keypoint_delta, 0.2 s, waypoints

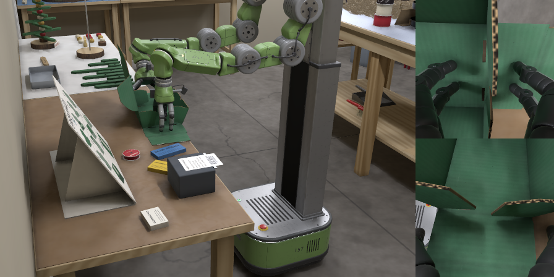R -235 720 1893, 23 73 -65, -92 -6 -39, 126, tips 18 -96 131, 18 99 131, -18 96 132, -18 -96 132. L -163 717 1664, -4 100 0, 29 1 -96, 77, tips 19 47 146, 18 -47 146, -18 -47 147, -18 47 146. Base. Camera 1574, 0 42 91, 100 -1 0

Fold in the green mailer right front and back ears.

R512506495491500485485494502t500498499i500501499m500502498r500498499 L502514499500501498497499506t499500501i500500501m500500500r500500500 B500500500
